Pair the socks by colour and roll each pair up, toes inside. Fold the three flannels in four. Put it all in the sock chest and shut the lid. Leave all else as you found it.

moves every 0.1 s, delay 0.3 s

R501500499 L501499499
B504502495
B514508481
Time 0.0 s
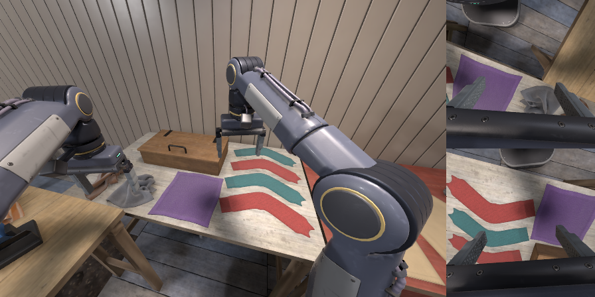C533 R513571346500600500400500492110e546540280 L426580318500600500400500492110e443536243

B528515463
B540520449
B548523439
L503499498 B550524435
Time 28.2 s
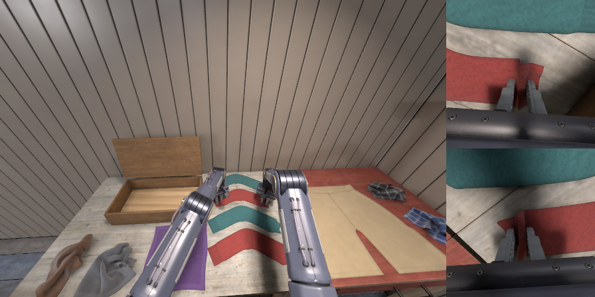C533 R563698394500600500411500545018e553590333 L494698396500600500410500456018e478610324

R496501500500500500495 L503503500
L502502499
R498502499
hold
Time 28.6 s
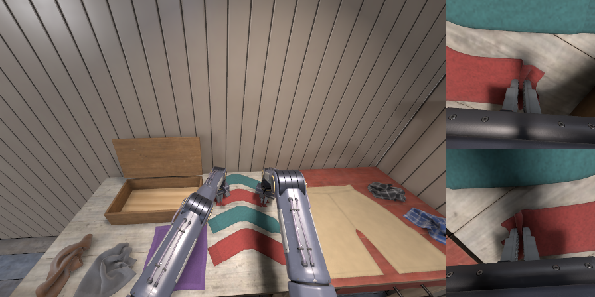C533 R562698394500600500411500545007e552591333 L495698397500600500410500456007e478613325

hold
hold
L500503498
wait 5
L499502498
hold
hold
L500503498
hold
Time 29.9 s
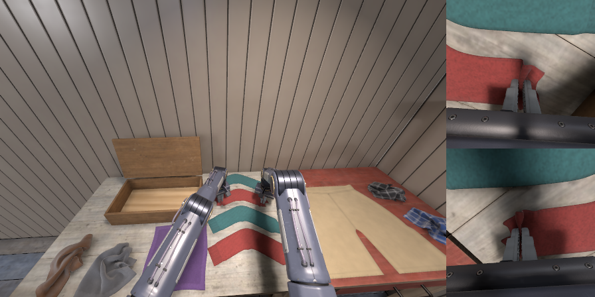C533 R561698395501600500411501545003e551591333 L496698397500600500410500456007e478614325

hold
hold
L499502498
hold
hold
L500503498
hold
hold
hold
hold
L499502498
hold
L499503498
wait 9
L499502498
hold
hold
L499503498
hold
hold
hold
hold
hold
hold
hold
hold
L499502498
hold
hold
L499503498
hold
hold
R499500498 L499501498500499501500
R499498498499500501500 L499498498
R499494498 L499495498500499500500
R499491499 L499491499
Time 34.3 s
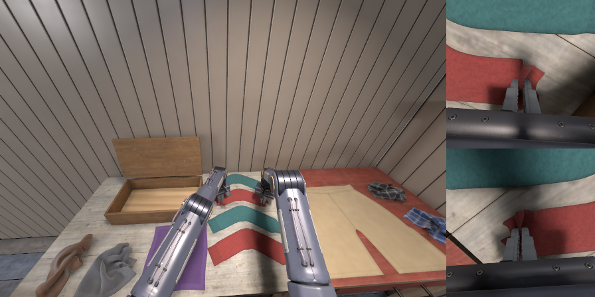C533 R561698395501600500411500545003e551591333 L496698397500600500410500456007e478614325

R499489499 L500488499500500500495
R500488500 L499487499
R500489500 L499489499
R499490500 L499491500
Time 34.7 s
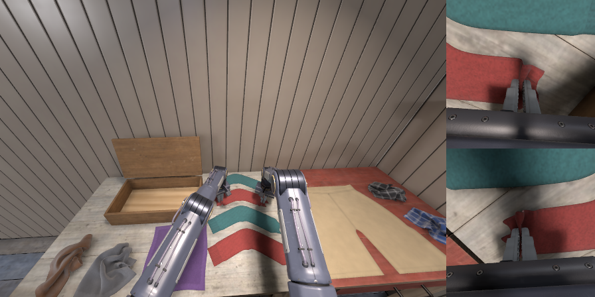C533 R561696394500600499411500545003e552590332 L495696397500600500411500455007e478612324

R499492500 L499493500
R499494500 L499495499
hold
hold
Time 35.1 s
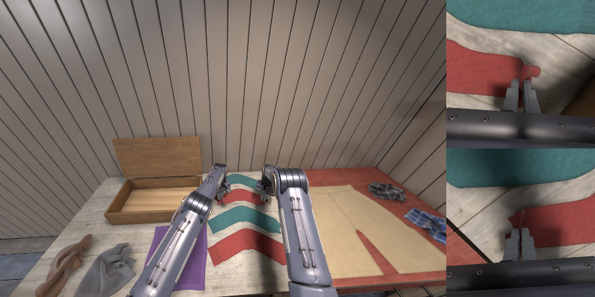C533 R561692395500600499411500545003e552587331 L496692397500600500410499455007e478610324

hold
hold
hold
hold
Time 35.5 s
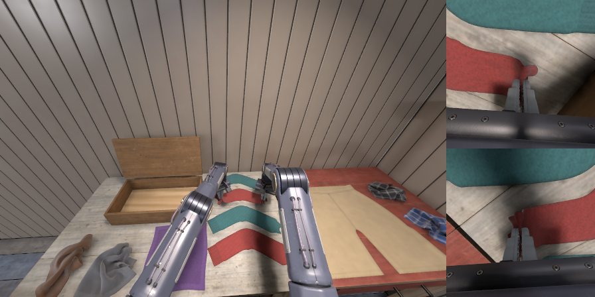C533 R561690395500600499411500545003e552587331 L496691398499600500410499455003e478610324

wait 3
R500493501 L498493501
R500486504 L498486503
R499476506501500499500 L498476505
R499470506 L498470505
R499466503 L498466502501500499500
R499467498 L498467497
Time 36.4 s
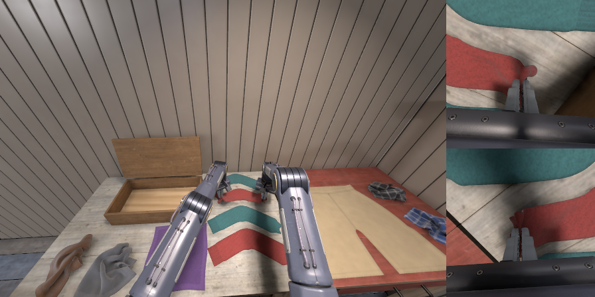C533 R561688396500600499411500545003e552586331 L496688398500600500410499455003e477610324

R499465491 L500465490
R500466485 L499466483
R500473480 L500472479
R500483477 L500483477
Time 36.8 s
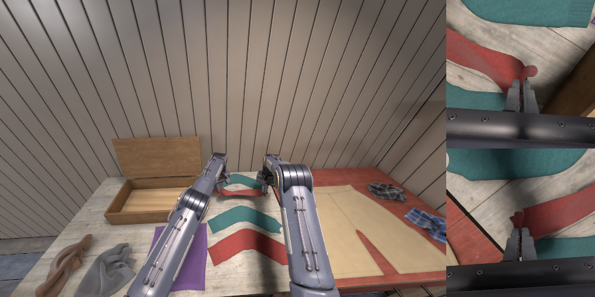C533 R561675397500600500411500545003e552580328 L495675400500600500410501455003e476605324

R500490474500500500500 L501491474
R501493470 L501494469
R501495466 L501495465
R502496463 L501496462e509470475
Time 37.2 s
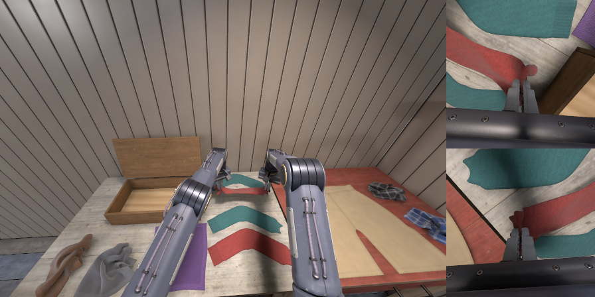C533 R561664390500600500411500545003e552569321 L495664393500600500410501455003e479587318

R502497462 L501497462
R502498462 L502498462
R501499464 L502499464
R501501465 L501501465
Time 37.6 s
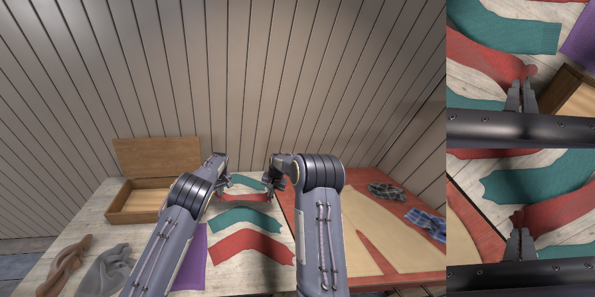C533 R562662377500600501411500545003e553559312 L496662379500600501410501456003e481573308

R501503466 L501503466
R501504467 L502505466
R501505470 L502505470
R501505474 L501505474
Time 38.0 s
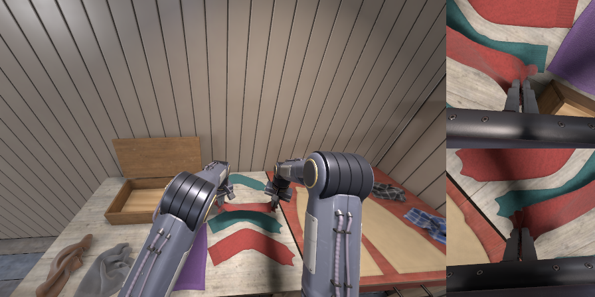C533 R563662362500600500411500545003e555551303 L497662364500600501410501455003e483563298

R501504480 L500505480
R500503485 L500503486
L499501493
L499500496
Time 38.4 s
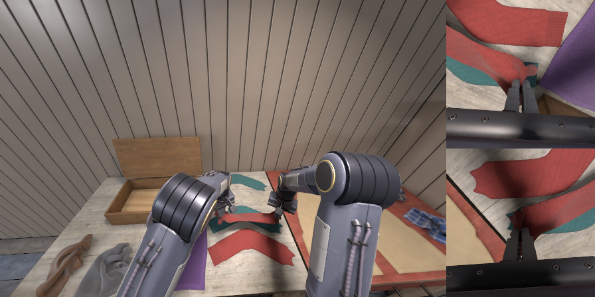C533 R564665350500600500411500545003e557548297 L498665352500600501410501455003e484558291

R499499499
hold
hold
hold
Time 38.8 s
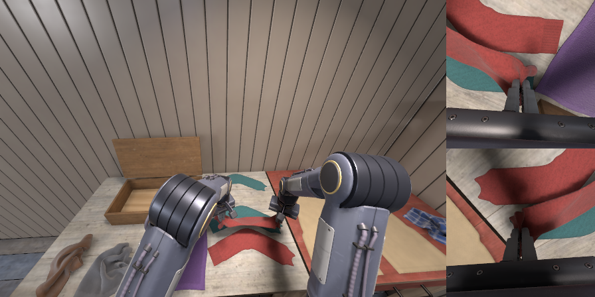C533 R564666346500600500411500545003e558547295 L498666348500600500411500455003e484557289

L500499500
hold
L499500500
hold
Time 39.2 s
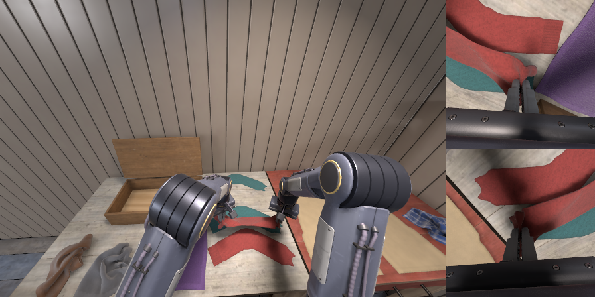C533 R564666346500600500411500545003e558547295 L498666348500600500410500455003e484557289

hold
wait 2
R499503503 L499502503
R499507507 L499506507
R499512509 L499512508
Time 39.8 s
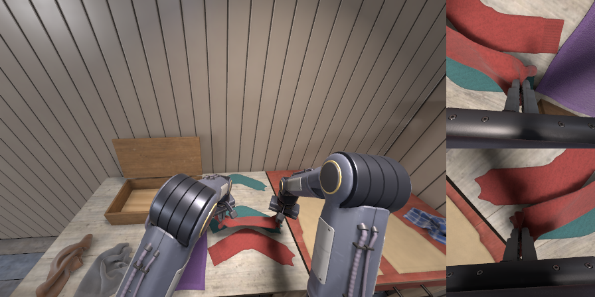C533 R564666346500600500411500545003e558547295 L498666349500600500410500455003e484557290

R499515507 L499516507
R500517499 L499518500
R500518492 L500518492
R500518487 L500518486
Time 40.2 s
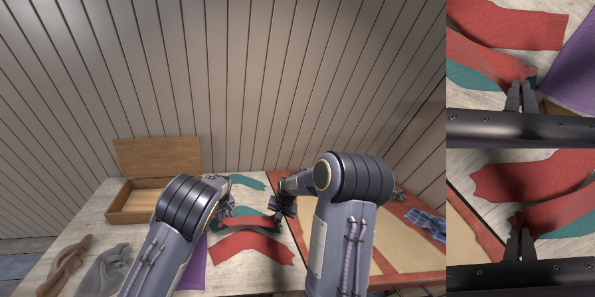C533 R564670349500600500411500545003e557549299 L498669351500600500410500455003e484559292

R500517485 L500517484
R500516483 L500517483
R500515483 L501516483
R501514482 L500514482
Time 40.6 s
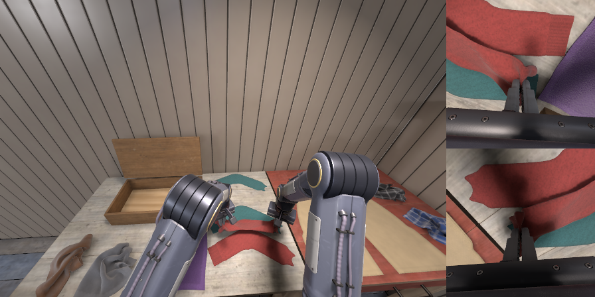C533 R564678346500600500411500545003e557552304 L498678348500600500410500455003e486562295

R501514481 L500513482
R500514481 L500514481
R500514482 L501514481
R500514482 L501515482
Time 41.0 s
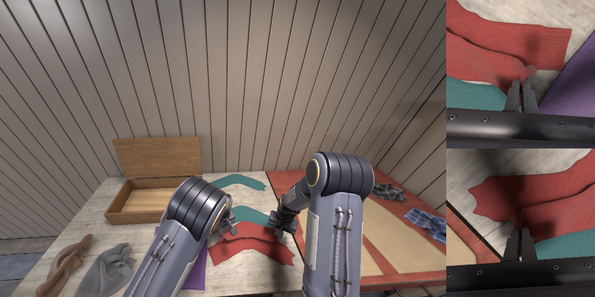C533 R565684339500600500411500545003e558554306 L499684341500600500410500455003e488563295

R500514482 L500515483
R501513484 L500513484
R501512487 L500511486
R500508490 L500508490
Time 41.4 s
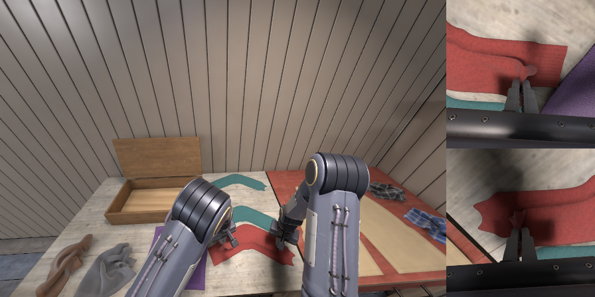C533 R565691332500600500411500545003e560557309 L499691334500600500410500455003e490564294

R499505493 L500506492
R499503495
L499501498
R500499499
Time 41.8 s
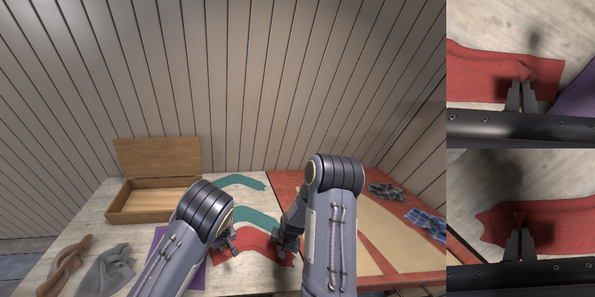C533 R565695327500600500411500545003e562560312 L500695329500600500410500455003e491566295

hold
hold
hold
R499499499
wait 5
R499501499 L499501499500501501500
R499502499500500500510 L499502499499501501510
R500502499500500500505 L499502499499500500505
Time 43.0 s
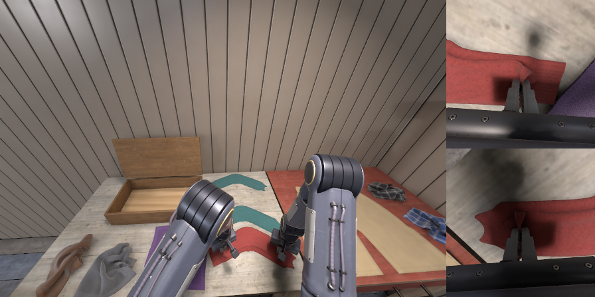C533 R565696326500600500411500545003e562560312 L500696329500600500410500455003e492567295

R501501499500500500516 L498502498500500500516
R503501497 L496501497
R505500496500500500527 L494500496500500500517
R506499496 L492500496
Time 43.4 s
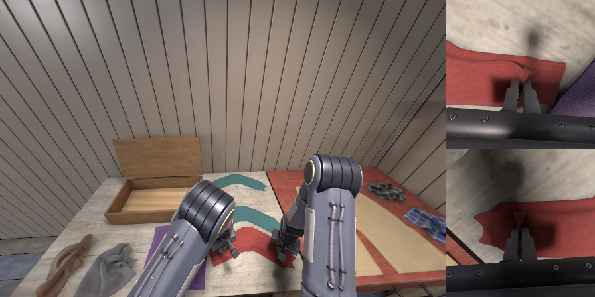C533 R566697326500600500411500545003e562561313 L500697329500600499410499456013e492567296

R506500496500500500530 L492500496500500500512
R506500495 L492500496
R505499495500500500510 L493500496500500500509
R504499496 L494500496
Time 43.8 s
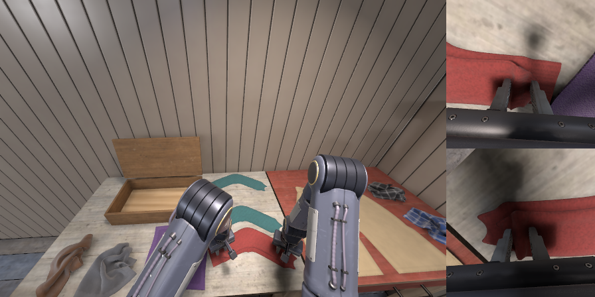C533 R568697325500600500411500545033e564561313 L497697327500600499410499456036e491567296

R503500498 L495500497
R502500498 L496500498
R502499499 L497499499
R501496499 L498496499
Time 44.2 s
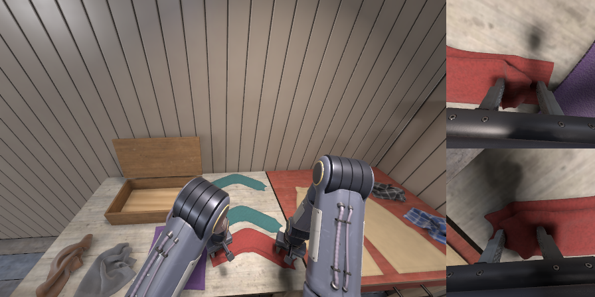C533 R570697324500600500411500545050e567561312 L495697326500600499410499456050e489566297

R500493499 L499492499
R499487499 L500483499
R499481499 L499475499
R499477498 L499471499e497482480
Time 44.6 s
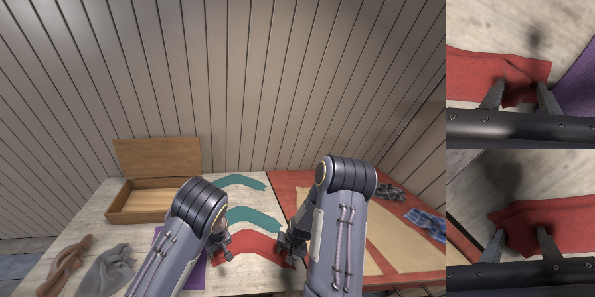C533 R571696323500600500411500545050e568561311 L494696326499600499410499456050e489565296

R499477498 L499471499
R499480499 L500476499
R499485500 L500482499
R499492500 L499490500
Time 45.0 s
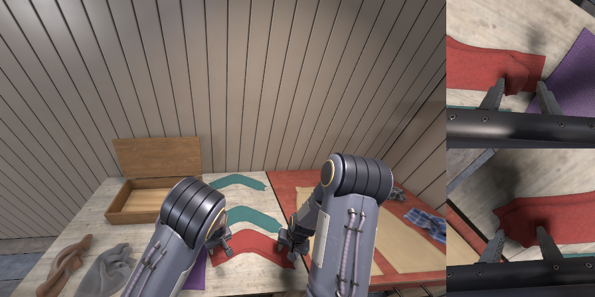C533 R571688323500600500411500545050e566555305 L494686326499600499410499456050e487559290

hold
hold
hold
R500501498 L493493498501501500500
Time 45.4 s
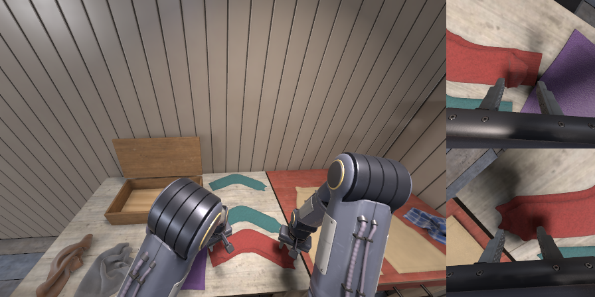C533 R571683323500600500411500545050e565550299 L494680326499600499410499456050e486555285

R500504496 L485485497501503500500
R500507494 L475475497500505499500
R500509494500500500496 L466470497500505499500
R499509494 L461468497500506500500
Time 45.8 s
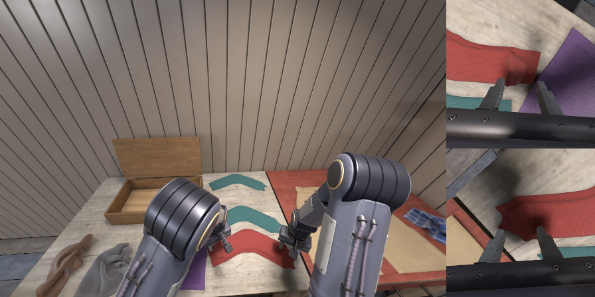C533 R571684323500600500411500545050e565551299 L492678326499600500410499457050e485554284

R499509494501500500494 L460469496500507500500
R500508495 L460473496500506500500
R500508497 L458476496500506500500
R500507498 L458480496500506501500
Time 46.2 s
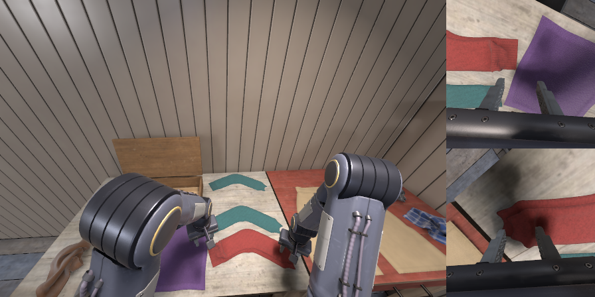C533 R571688321500600500411500545044e566553302 L479666325500600500406500465050e472546279

R500506499 L456482496500506501500
R500505499 L456485496500506501500
R499506499 L455486496500506500500
R499506499 L454486496500506500500
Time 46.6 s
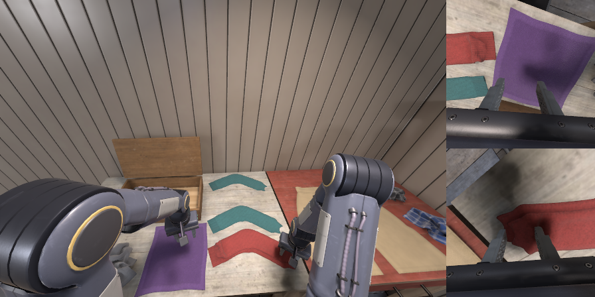C533 R572692320500600500411500545044e568556305 L461656324500600500404500473050e457540272

R500505499 L453487496500505500500e475499486
R500504500 L453489496500505501500e479500489
R500504500 L452490497500506501500e480501491
R500503499 L455493497500505501500e483501495
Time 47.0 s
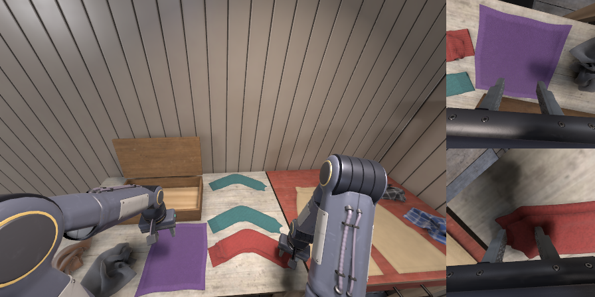C533 R572694320500600501411500545044e569558308 L442650322501600500402501482050e443538265

R500502499 L461496497500504500500e488501498
R500501499 L470497497500503500500
R500501499 L480498498500503501500
L490499499
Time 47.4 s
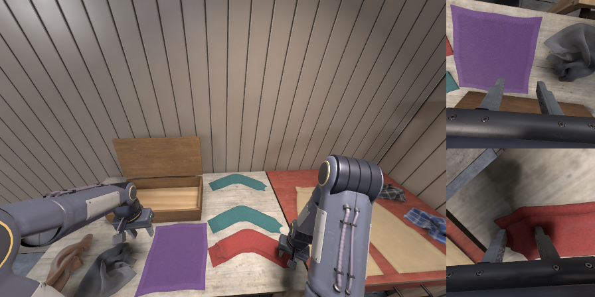C533 R572696320500600501411500545044e569560310 L423646321500600500401500490050e434538261

hold
hold
hold
hold
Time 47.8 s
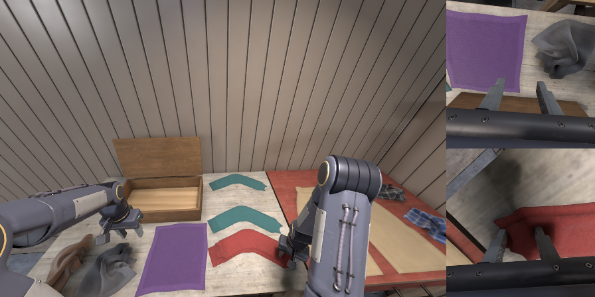C533 R572696320500600501411500545044e569560310 L415646321500600500400500493050e431539261

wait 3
R501500500
R501501500
R500502499
hold
R500501499
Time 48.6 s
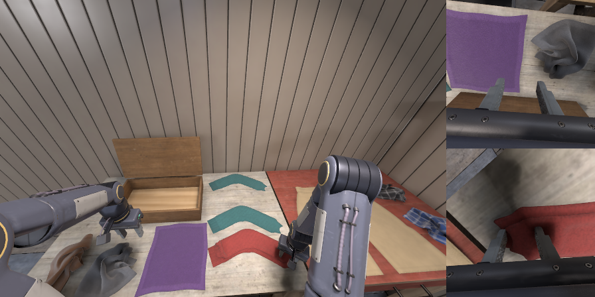C533 R572696320500600501411500545044e569560310 L416646321500600500400500493050e431538261

R500502499
hold
R500501499
hold
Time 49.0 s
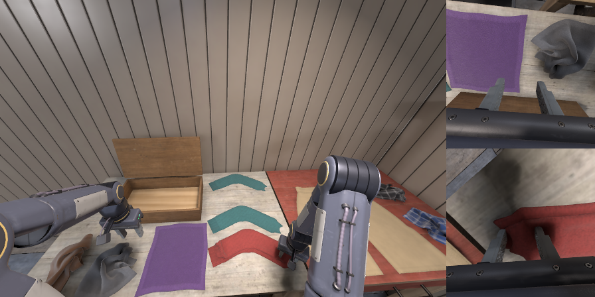C533 R572697320500600501411500545044e570561311 L416646321500600500400500493050e431539261

hold
R500501499500500500492
R499501500
R497501501499500500490
R496501502
R496501501500500499490 L500500499
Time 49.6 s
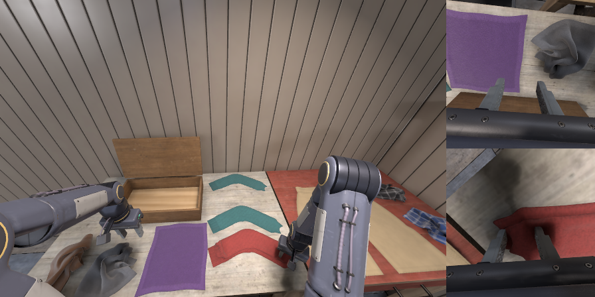C533 R572697320499600501411499545044e570561311 L416646321500600500400500493050e431539262

R496501501500500499490
R496501501500500500490
R496501501500500500490
R497501501500500500491
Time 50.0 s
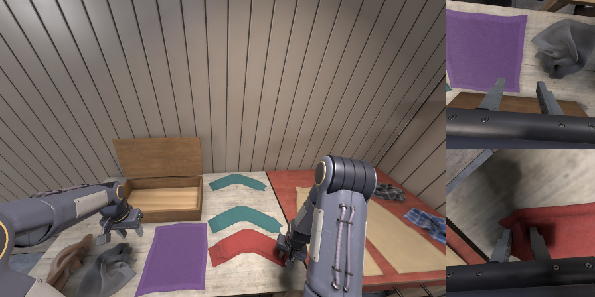C533 R570697321500600500411500545024e569561312 L416646321500600500400500493050e432539262

R497501501500500500493
R497501501500500500495
R498501501
hold
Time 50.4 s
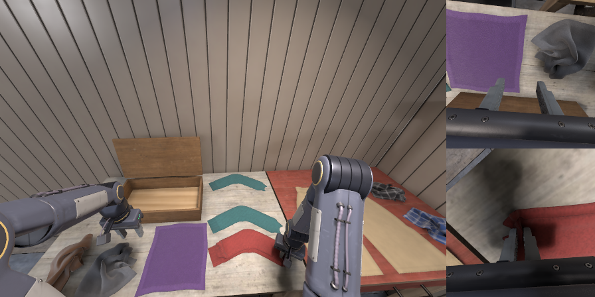C533 R569697322499600500411499545006e567561312 L416646321500600500400500493050e432539262

hold
R498498500499500497500
R498494500498500495500
R496489500496500492500
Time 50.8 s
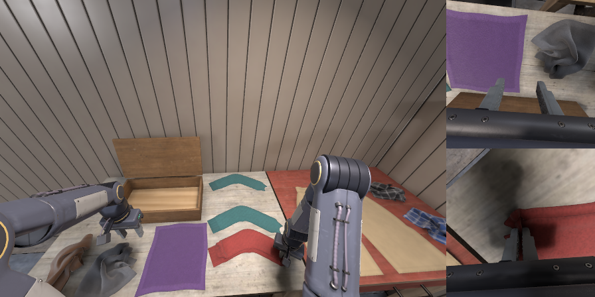C533 R568697322500600500411499545005e566561312 L416646321500600500400500493050e432539262

R496486501495500490500
R494486502494500488500
R494489502494500487500
R494491503493500486500
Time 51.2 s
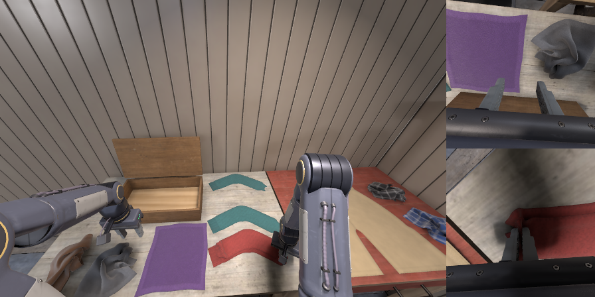C533 R567694323508600496411509545005e557559313 L416646321500600500400500493050e431539261

R494493503493500486500
R493494503493500486490
R492495503493500485500
R491496504493500485500
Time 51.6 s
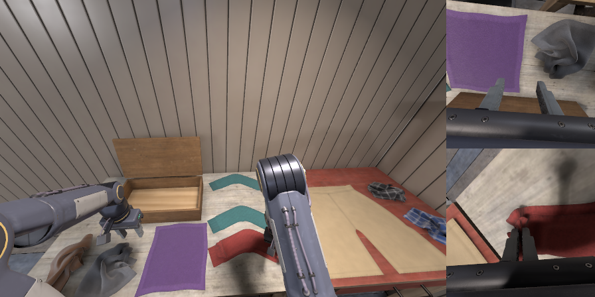C533 R564690324527595487415530543005e532560311 L416646321500600500400500493050e432539261

R492497503493500486500
R493500503493500486500
R493503503493500486500
R493507503493500486500
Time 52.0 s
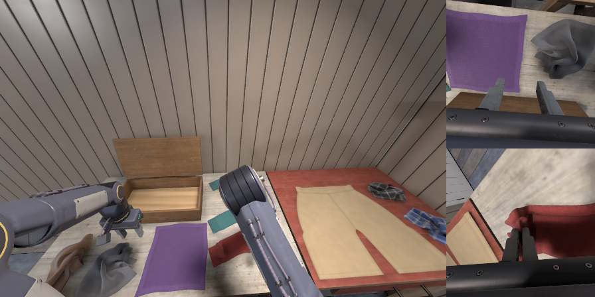C533 R561688326546586477424551539004e512568309 L416646321500600500400500493050e432538261

R494509503493500486500
R495510502493500487500
R495510502494500489500
R496508501496500492500
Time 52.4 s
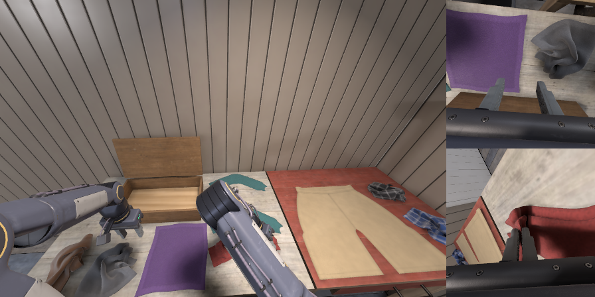C533 R558690327563572469436570533004e498581309 L416646321500600500400500493050e432538261

R497506501497500494500
R499503500
hold
R501500499
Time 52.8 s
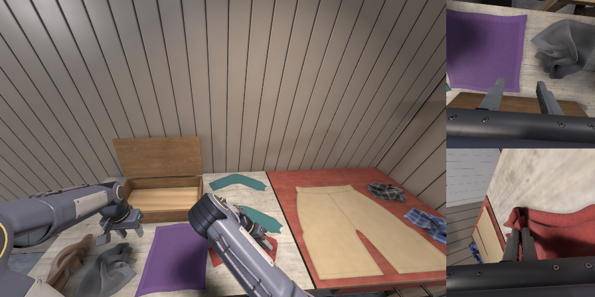C533 R555694328572559464448581527004e491595310 L416646321500600500400500493050e432538261

hold
hold
hold
R501500500
R502500500
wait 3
